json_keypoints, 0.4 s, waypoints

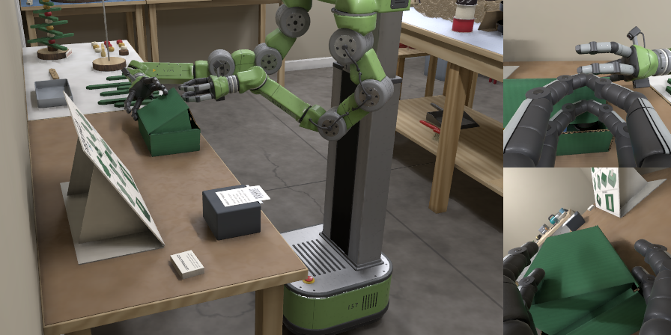R 655 -110 952, 11 99 -11, 76 -16 -63, 112, tips 19 -64 147, 18 63 147, -18 66 146, -18 -64 147. L 533 -93 973, 98 -16 -10, -16 -99 0, 0, tips 18 3 146, 18 -6 146, -18 -4 146, -18 5 146. Base. Camera 1068 1708 1574, -36 -83 -42, -92 40 1
{"right": {"points": [641.7, -228.2, 965.1, 604.6, -99.4, 993.0, 705.3, -120.0, 910.4], "thumb": [18.9, -64.5, 146.7], "index": [18.4, 63.4, 146.9], "middle": [-18.4, 65.7, 146.1], "ring": [-18.4, -64.0, 146.9]}, "left": {"points": [415.1, -73.0, 984.9, 531.2, -102.5, 973.0, 534.5, -82.7, 972.9], "thumb": [18.1, 3.2, 145.7], "index": [18.4, -5.9, 146.3], "middle": [-18.4, -3.9, 146.1], "ring": [-18.4, 5.0, 146.2]}, "base": [0.0, 0.0, 0.000]}

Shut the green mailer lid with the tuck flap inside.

{"right": {"points": [637.5, -227.6, 961.4, 598.4, -98.8, 986.7, 704.5, -119.3, 911.2], "thumb": [18.9, -64.3, 146.7], "index": [18.4, 63.7, 146.8], "middle": [-18.4, 62.8, 147.1], "ring": [-18.4, -64.1, 146.9]}, "left": {"points": [418.9, -72.9, 970.5, 535.1, -102.1, 958.2, 538.3, -82.3, 958.2], "thumb": [18.2, -25.7, 125.4], "index": [18.4, 36.1, 113.4], "middle": [-18.4, 37.4, 112.7], "ring": [-18.4, -36.8, 113.5]}, "base": [0.1, 0.1, 0.000]}
